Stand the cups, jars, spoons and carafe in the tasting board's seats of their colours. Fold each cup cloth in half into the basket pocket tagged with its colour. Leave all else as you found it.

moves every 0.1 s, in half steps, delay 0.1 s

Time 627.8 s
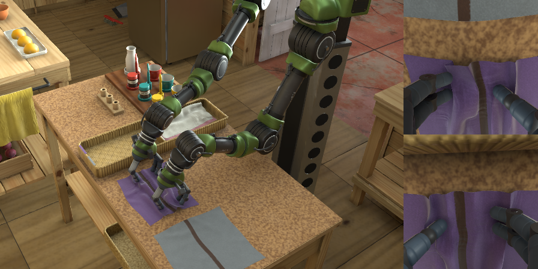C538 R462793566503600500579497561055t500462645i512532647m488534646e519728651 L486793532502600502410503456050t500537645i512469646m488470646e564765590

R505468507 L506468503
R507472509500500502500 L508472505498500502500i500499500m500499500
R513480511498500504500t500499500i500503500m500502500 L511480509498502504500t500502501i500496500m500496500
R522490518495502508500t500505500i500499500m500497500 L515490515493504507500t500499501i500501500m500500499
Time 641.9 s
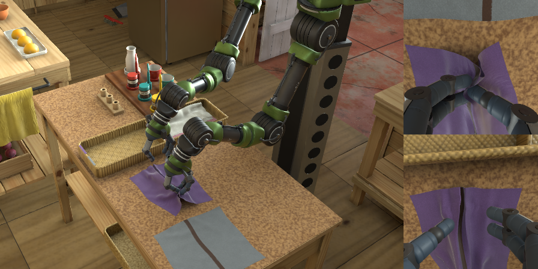C538 R472775575502600501581498559040t500471646i512528647m488528647e527733659 L491782537503600503409504458000t500505642i512493644m488493644e569757593

R502444502e498440498 L502444502e498442498
R502442502e498440498 L502442502e498442498
R502440502e498440498 L502442502e498442498
R502442504e498440498 L502442502e498442498
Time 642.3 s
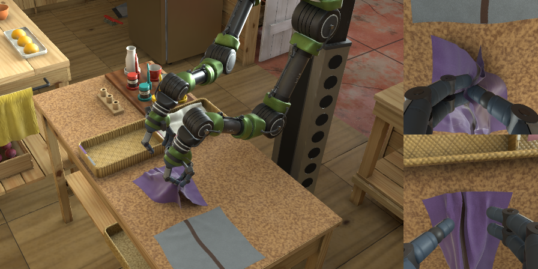C538 R472767574502600501581498559040t500471646i512528647m488528647e527724659 L491773537503600503409504458000t500505642i512493644m488493644e569748593

R502442504e498440498 L500442502e496440498
R502442504e498440498 L500442502e498440498
R502444502e498440498 L502444502e498442500
R502452502e498440498 L502452502e500444500
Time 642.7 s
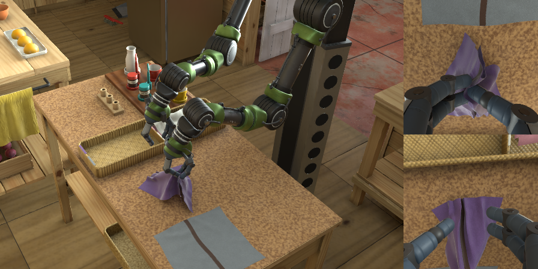C538 R472757575502600501581498559040t500471646i512528647m488528647e527715659 L491764537503600503409504458000t500505642i512493644m488493644e569739593

R502466502e498452500 L502464502e500456500
hold
hold
hold
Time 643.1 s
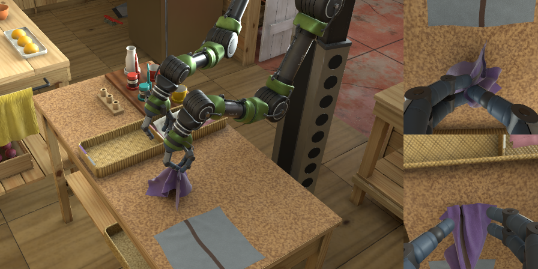C538 R473751574502600501581498559040t500471646i512528647m488528647e527708659 L491757537503600503409504458000t500505642i512493644m488493644e569731593

hold
hold
hold
hold
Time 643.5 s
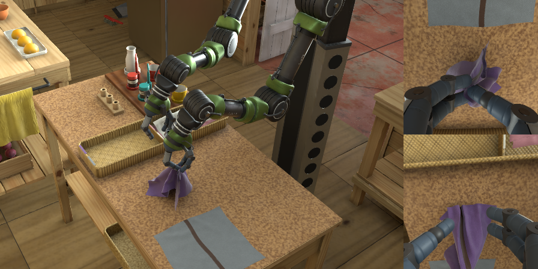C538 R472751574502600501581498559040t500471646i512528647m488528647e527708659 L491757537503600503409504458000t500505642i512493644m488493644e569731593

hold
hold
hold
hold
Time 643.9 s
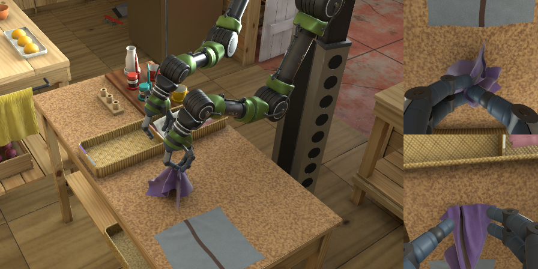C538 R472751574502600501581498559040t500471646i512528647m488528647e527708659 L491757537503600503409504458000t500505642i512493644m488493644e569731593

hold
hold
hold
R505498514492504499500t500499500i500502500m500502500 L501486510496502500500
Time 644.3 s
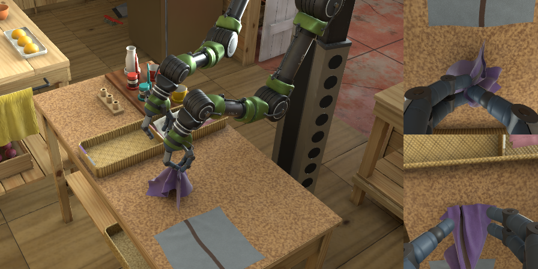C538 R472751574502600501581498559040t500471646i512528647m488528647e527708659 L491757537503600503409504458000t500505642i512493644m488493644e569731593

R510498527484510499500t500496500i500504500m500504500 L503472516492504499500
R516500542474516500500t500495500i500505500m500505500 L504458524486506499500
R520498550470520499500t500497500i500503500m500503500 L505450529484508499500
R523498556466524497500t500494500i500506500m500506500 L507444531482508498500
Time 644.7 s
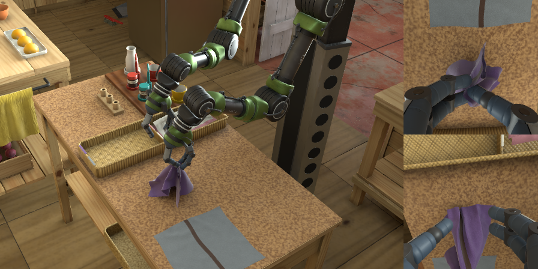C538 R473751577502600495583501555046t500468646i512531647m488531647e529713664 L491754538503600499409503459000t500505642i512493644m488493644e569731595

R525498560462526495500t500496500i500504500m500504500 L509440531482508498500
R527500561460526494500t500492500i500508500m500508500 L509438531480508498500
R529500559460526494500t500497500i500503500m500504500 L509440533480508496500
R531500553463526493500t500494500i500507500m500507500 L509444535480508496500
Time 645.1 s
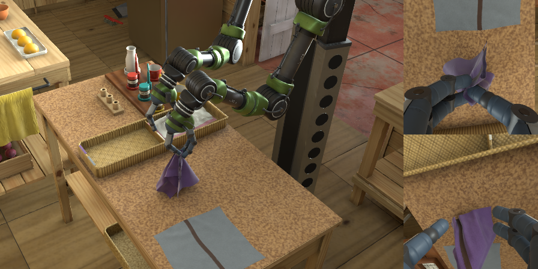C538 R477751585501597474590510542057t500462646i512536647m488536647e535725678 L493745542503599489407499463000t500505642i512493644m488493644e569732598

R532500547463524493500i500504500m500504500 L507448537482508496500
R534500541465524493500t500494500i500506500m500506500 L507452537482508494500
R535500537465524493500 L507454537480508494500
R537500533465524493500t500496500i500505500m500505500 L509456539480506494500
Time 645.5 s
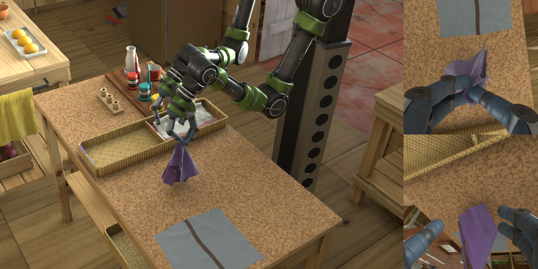C538 R482751592499589455595514526068t500457646i512542647m488542647e542733691 L494737547504598478405497468000t500505642i512493644m488493644e569733600

R539502532465524493500t500496500i500504500m500504500 L508456541480506494500
R540504530463524491500t500496500i500504500m500504500 L510456541481506492500
R540504528463524491500t500496500i500504500m500504500 L512456543481506492500
R540504528463524491500 L512460545481506492500
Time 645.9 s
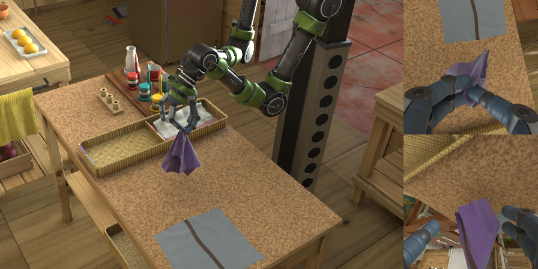C538 R488752597495579439598514510078t500452646i512547647m488547647e550738703 L495730553507594468404497472000t500505642i512493644m488493644e568733604

R538504527463522491500t500497500i500503500m500503500 L512462545481506492500
R536504527463520491500 L512466543481504492500
R534504525465518489500t500497500i500503500m500502500 L510468541483504492500
R530504523467518489500t500498500 L509470537485504493500
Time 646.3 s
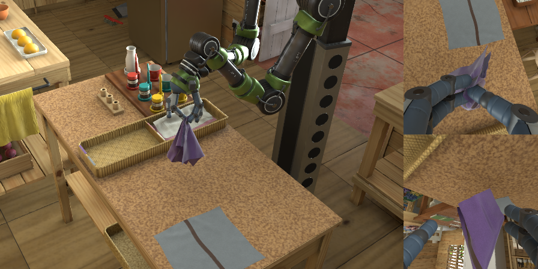C538 R494752600490565425599510495085t500448646i512550647m488551647e557740715 L497724559509590457403498475000t500505642i512493644m488493644e568734608

R528504521471516489500t500498500m500502500 L507472535485504493500
R524504518475512492500 L507474529487504493500
R521502516478508494500 L506478525488502495500
R513500511484506495500 L505484516
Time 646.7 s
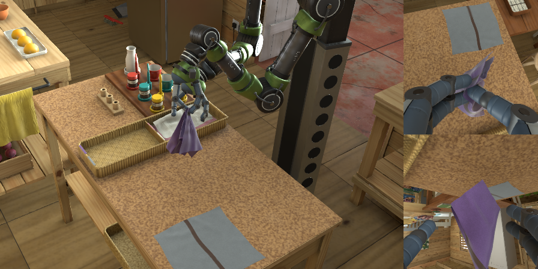C538 R498753603486552416599503485089t500446646i512552647m488552647e562740723 L498719565511585449403499477000t500505642i512493644m488493644e567734611

hold
hold
R504500500500500500500
hold
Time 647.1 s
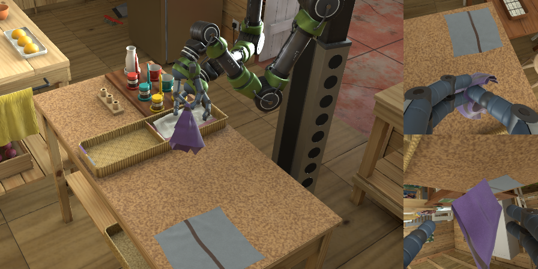C538 R500753605485547413598499482089t500446646i512552647m488553647e564740726 L499717567512584447402500478000t500505642i512493644m488493644e567734612

hold
hold
hold
hold
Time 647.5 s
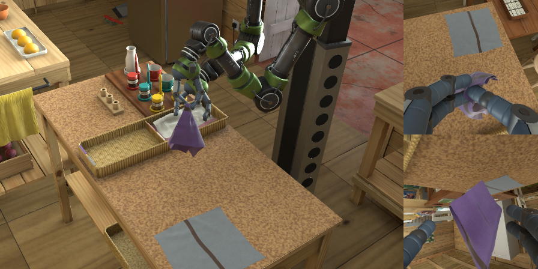C538 R500753604485547413598499483089t500446646i512552647m488553647e564740726 L499718566512584447402500478000t500505642i512493644m488493644e567734612

R500500500
hold
hold
R502498500
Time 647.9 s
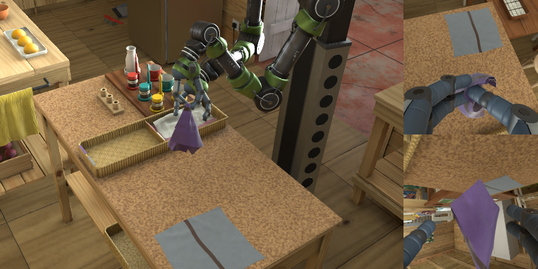C538 R500753604485547413598499483089t500446646i512552647m488553647e564740726 L499718566512584447403500478000t500505642i512493644m488493644e567734612

hold
hold
hold
hold
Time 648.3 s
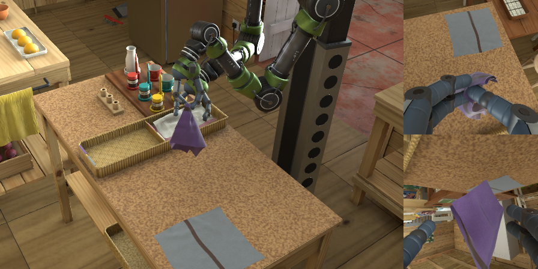C538 R500753604485547413598499483089t500446646i512552647m488553647e563740726 L499718566512584447403500478000t500505642i512493644m488493644e567734612

hold
hold
hold
hold
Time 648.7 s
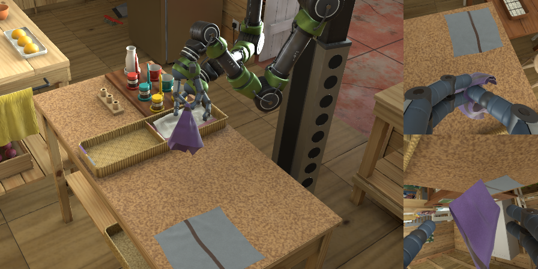C538 R500753604485547413598499483089t500446646i512552647m488553647e563740726 L499718566512584447403500478000t500505642i512493644m488493644e567734612

hold
hold
hold
hold
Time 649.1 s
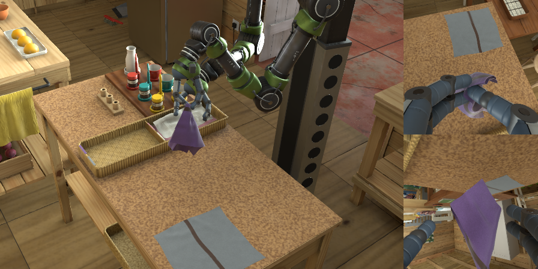C538 R500753604485547413598499483089t500446646i512552647m488553647e563740726 L499718566512584447403500478000t500505642i512493644m488493644e567734612

hold
hold
hold
hold
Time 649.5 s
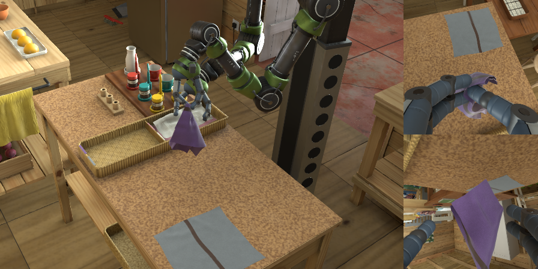C538 R500753604485547413598499483089t500446646i512552647m488553647e563740726 L499718566512584447403500478000t500505642i512493644m488493644e567734612

hold
hold
hold
hold
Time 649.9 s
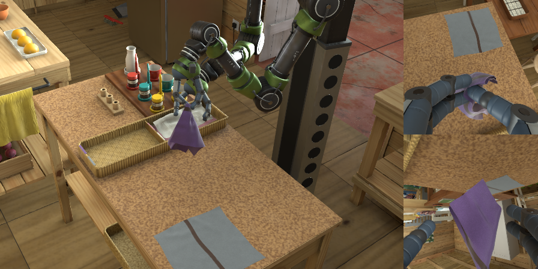C538 R500753604485547413598499483089t500446646i512552647m488553647e563740726 L499718566512584447403500478000t500505642i512493644m488493644e567734612

hold
hold
hold
hold
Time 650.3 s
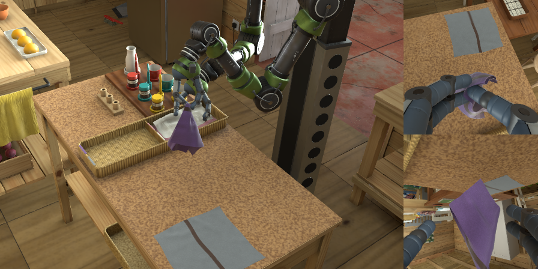C538 R500753604485547413598499483089t500446646i512552647m488553647e563740726 L499718566512584447403500478000t500505642i512493644m488493644e567734612

hold
hold
hold
hold
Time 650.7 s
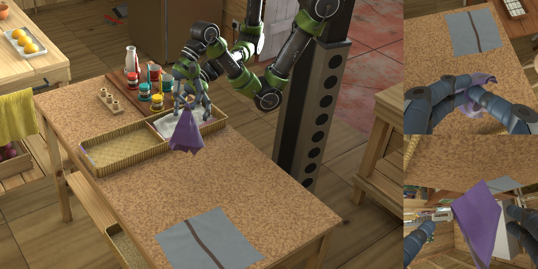C538 R500753604485547413598499483089t500446646i512552647m488553647e563740726 L499718566512584447403500478000t500505642i512493644m488493644e567734612

hold
hold
hold
hold
R495500493500494498500t500501500 L500498500500508500500
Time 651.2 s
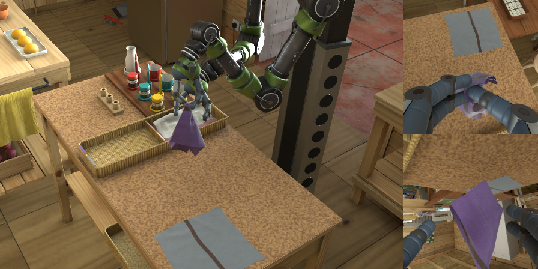C538 R500753604485547413598499483089t500446646i512552647m488553647e563740726 L499718566512584447403500478000t500505642i512493644m488493644e567734612

R485498485498488496500t500506500i500496500m500496500 L500498500502514502500
R474496474498482496500t500503500i500499500m500499500 L498496498502522502500
R467494467497478494500t500510500i500492500m500493500 L498496498502528502500
R463494463497474494500t500501500i500499500m500499500 L496496498502532502500
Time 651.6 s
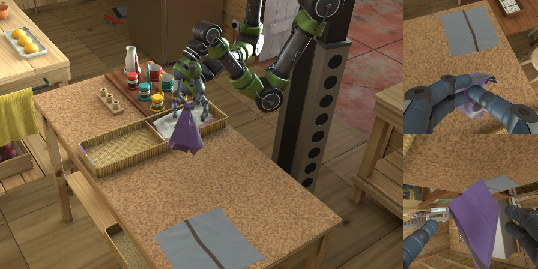C538 R497753602492547412599497489084t500450646i512550647m488551647e562740723 L498717566507584447401500485000t500505641i512493644m488493644e568734612

R463492463494474495500t500508500i500494500m500494500 L498496496502536502500
R465492465494478497500t500497500i500501500m500500499 L498496496502536504500
R471494467494484499500 L498496496500536504500
R477496470496488504500m500502500 L498496498500534504500
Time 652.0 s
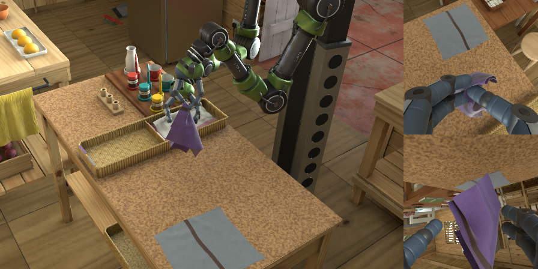C538 R491752595505544411600494503076t500454646i512547647m488547647e557740716 L497717565496585447400498505000t500504641i512493644m488493644e571735610

R482498472497492506500m500501500 L498496498498532504500
R486496475499494508500 L498496498498528502500
R490498477 L498496498498522502500m500512495
R494498481499498506500 L498496500498514502500
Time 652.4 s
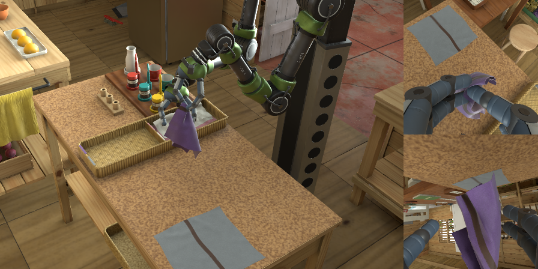C538 R488752591508543410600497508080t500451646i512548647m488548646e553739711 L496717565486584448402497522000t500504641i512493644m488493644e574736609

R495500484
Lt500488494
L502498502500502500500i500511495
hold
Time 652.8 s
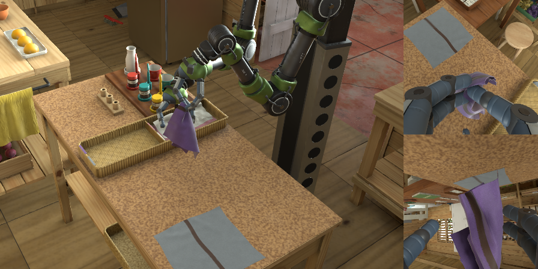C538 R487752588508543410600499508080t500451646i512548647m488548646e552739709 L496716565483584448404496526000t500504642i512493644m488493645e575736609

hold
hold
hold
hold
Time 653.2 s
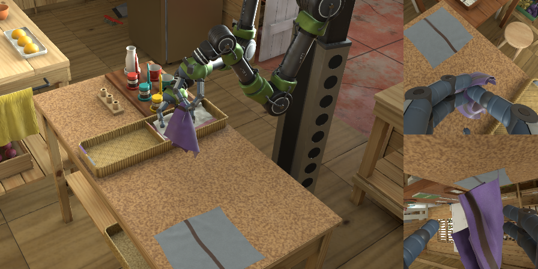C538 R487752588508543410600499508080t500451646i512548647m488548646e552739708 L496716565483584448404497527000t500504642i512493644m488493645e575736609

hold
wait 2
R507504493500504504500t500501500
R512508483501508508500t500503500i500498500m500497500
R518514474501512510500t500499500i500501500m500499500
